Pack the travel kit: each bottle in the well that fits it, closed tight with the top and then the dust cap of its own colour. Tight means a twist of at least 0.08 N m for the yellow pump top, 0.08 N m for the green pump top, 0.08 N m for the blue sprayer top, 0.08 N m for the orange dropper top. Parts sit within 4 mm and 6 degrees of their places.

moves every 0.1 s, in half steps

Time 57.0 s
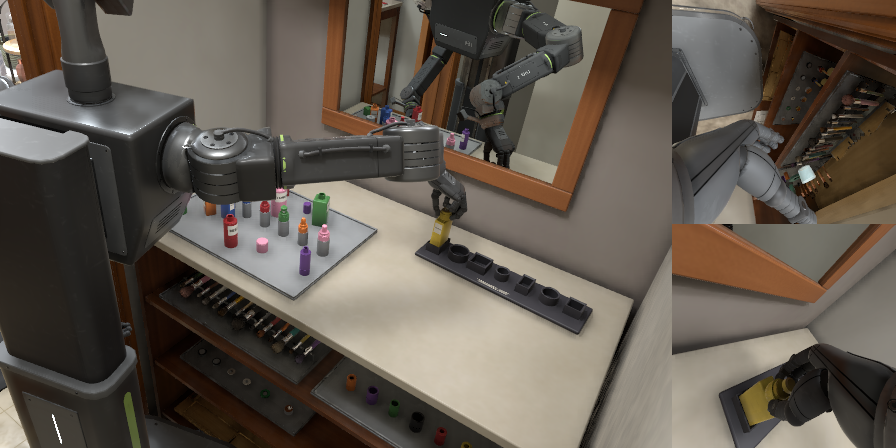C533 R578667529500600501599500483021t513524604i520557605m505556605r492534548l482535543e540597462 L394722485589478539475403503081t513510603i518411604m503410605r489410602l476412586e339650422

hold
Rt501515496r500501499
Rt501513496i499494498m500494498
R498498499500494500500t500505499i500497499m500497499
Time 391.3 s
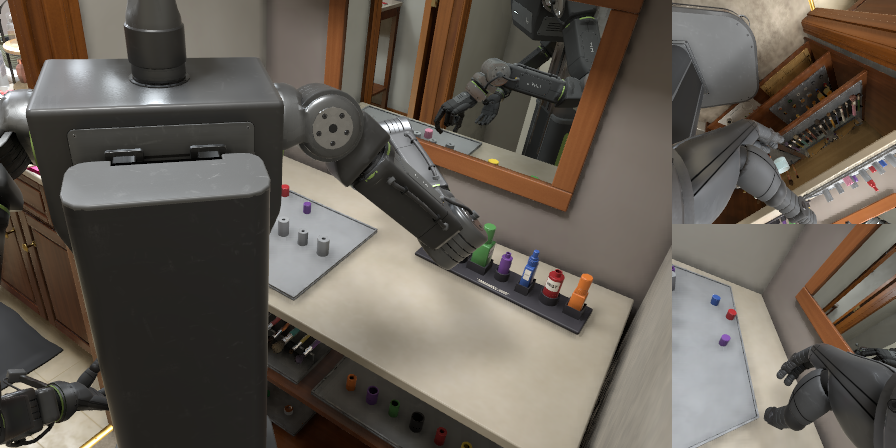C533 R529657539498600502486498599036t512515605i520564606m505563605r491534555l482533550e560624444 L420696426550478584478403487081t513510603i518411604m503410605r489410602l476412586e411624343

R360520537500478500500
R358524539500478500500
R358526539500476500500
R356522538500476500500
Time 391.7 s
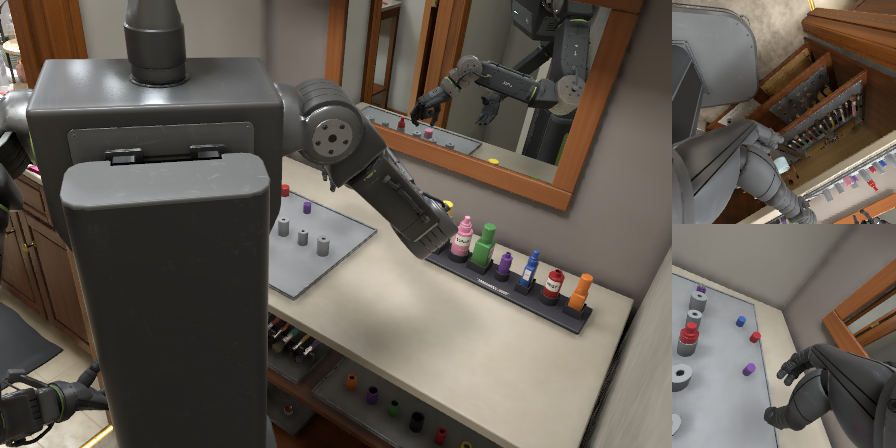C533 R509661544499600501476499597036t512515605i520564606m505563605r491534555l482533550e551629456 L420696426550478584478403487081t513510603i518411604m503410605r489410602l476412586e411624343

R356516538500476500500
R355514540500478500500
R355516542502478501500
R356516543502478501500
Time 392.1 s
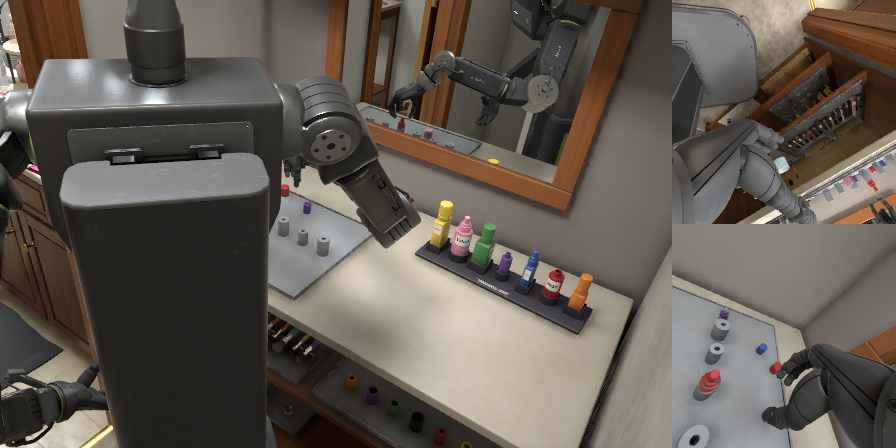C533 R484664552499600500463499593036t512515605i520564606m505563605r491534555l482533550e536633468 L420696426550478584478403488081t513510603i518411604m503410605r489410602l476412586e411624343

R359516541502476501500
R358516539500476500500
R356518536501476498500
R354520536501478498500
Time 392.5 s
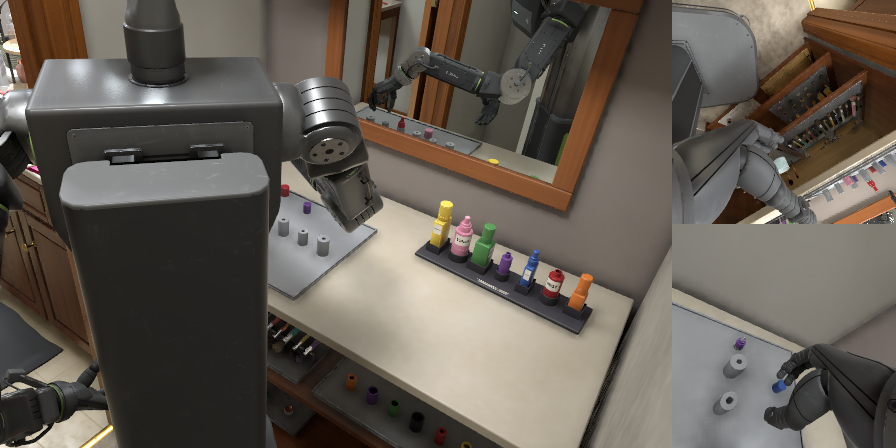C533 R461667559500600500451500587036t512515605i520564606m505563605r491534555l482533550e519633478 L420696426550478584478403488081t513510603i518411604m503410605r489410602l476412586e411624343

R356524536503480499500
R363534536502484501500
R376548534
R406560527
